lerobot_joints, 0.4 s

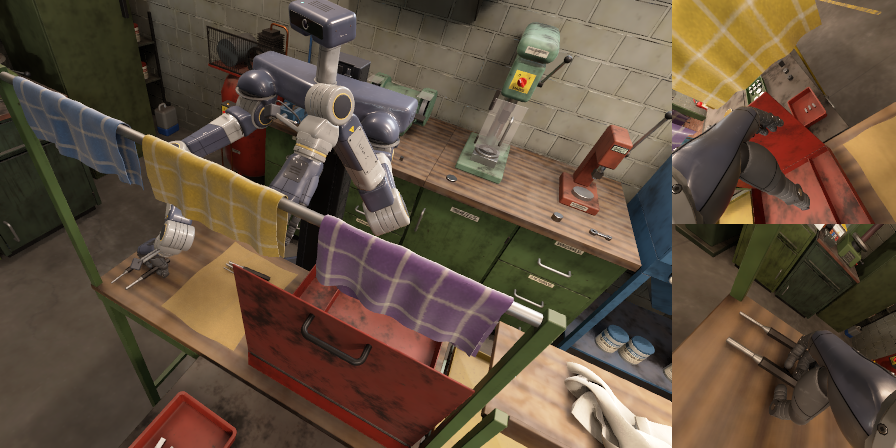R joints 16 70 -83 55 43 -110 131, 572 -215 -1, 0 0 -100, -10 -100 0, 14, tips 17 26 107, 17 66 107, 7 43 74, -10 40 66, -21 39 60. L joints 24 98 -34 74 50 -116 28, 562 189 399, 0 0 -100, -100 0 0, 96, tips 15 12 123, 21 -106 124, 4 -106 125, -13 -107 122, -28 -104 102. Torso joints 554. Base. Camera 1013 450 873, -71 -24 -66, -44 89 15
{"right_j1.pos": 15.5, "right_j2.pos": 70.1, "right_j3.pos": -82.9, "right_j4.pos": 55.2, "right_j5.pos": 42.5, "right_j6.pos": -110.2, "right_j7.pos": 131.5, "right_grip.pos": 14, "right_thumb_x.pos": 17.0, "right_thumb_y.pos": 26.1, "right_thumb_z.pos": 106.7, "right_index_x.pos": 17.4, "right_index_y.pos": 66.1, "right_index_z.pos": 107.3, "right_middle_x.pos": 6.8, "right_middle_y.pos": 43.4, "right_middle_z.pos": 74.2, "right_ring_x.pos": -10.4, "right_ring_y.pos": 40.0, "right_ring_z.pos": 66.0, "right_little_x.pos": -21.3, "right_little_y.pos": 39.2, "right_little_z.pos": 59.8, "left_j1.pos": 24.2, "left_j2.pos": 97.9, "left_j3.pos": -34.4, "left_j4.pos": 73.9, "left_j5.pos": 50.2, "left_j6.pos": -115.7, "left_j7.pos": 28.2, "left_grip.pos": 100, "left_thumb_x.pos": 15.0, "left_thumb_y.pos": 12.0, "left_thumb_z.pos": 123.1, "left_index_x.pos": 21.1, "left_index_y.pos": -105.7, "left_index_z.pos": 124.2, "left_middle_x.pos": 4.0, "left_middle_y.pos": -106.2, "left_middle_z.pos": 125.3, "left_ring_x.pos": -12.6, "left_ring_y.pos": -106.9, "left_ring_z.pos": 121.5, "left_little_x.pos": -28.2, "left_little_y.pos": -104.4, "left_little_z.pos": 102.2, "t1.pos": 553.8, "forward.pos": 0.0, "left.pos": 0.0, "turn_left.pos": 0.0}

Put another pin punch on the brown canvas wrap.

{"right_j1.pos": 15.4, "right_j2.pos": 69.8, "right_j3.pos": -83.0, "right_j4.pos": 54.9, "right_j5.pos": 42.3, "right_j6.pos": -109.8, "right_j7.pos": 131.5, "right_grip.pos": 9, "right_thumb_x.pos": 17.1, "right_thumb_y.pos": 28.9, "right_thumb_z.pos": 106.4, "right_index_x.pos": 17.4, "right_index_y.pos": 64.1, "right_index_z.pos": 107.6, "right_middle_x.pos": 6.2, "right_middle_y.pos": 43.9, "right_middle_z.pos": 74.4, "right_ring_x.pos": -10.2, "right_ring_y.pos": 40.5, "right_ring_z.pos": 65.8, "right_little_x.pos": -21.0, "right_little_y.pos": 39.2, "right_little_z.pos": 59.5, "left_j1.pos": 24.2, "left_j2.pos": 97.9, "left_j3.pos": -34.4, "left_j4.pos": 73.9, "left_j5.pos": 50.2, "left_j6.pos": -115.6, "left_j7.pos": 28.2, "left_grip.pos": 100, "left_thumb_x.pos": 15.0, "left_thumb_y.pos": 12.0, "left_thumb_z.pos": 123.1, "left_index_x.pos": 21.1, "left_index_y.pos": -105.7, "left_index_z.pos": 124.2, "left_middle_x.pos": 4.0, "left_middle_y.pos": -106.2, "left_middle_z.pos": 125.3, "left_ring_x.pos": -12.6, "left_ring_y.pos": -106.9, "left_ring_z.pos": 121.5, "left_little_x.pos": -28.1, "left_little_y.pos": -104.4, "left_little_z.pos": 102.2, "t1.pos": 553.8, "forward.pos": 0.0, "left.pos": 0.0, "turn_left.pos": 0.0}
